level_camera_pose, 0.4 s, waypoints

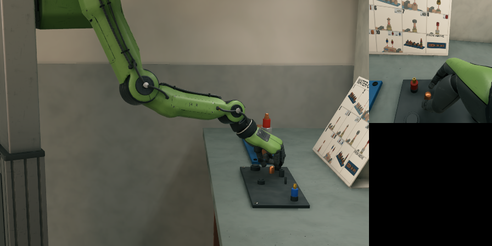R 267 521 1795, 15 91 40, 93 0 -37, 17, tips 15 24 124, 15 69 126, 6 43 74, -10 40 66. Base. Camera 560, 0 22 98, 100 -1 0
R567630699515591540593500463017t500500500i500500500m500500500r500500500 B500500500

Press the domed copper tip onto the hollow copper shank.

R567634699515591540593500464014t500502500i500496499
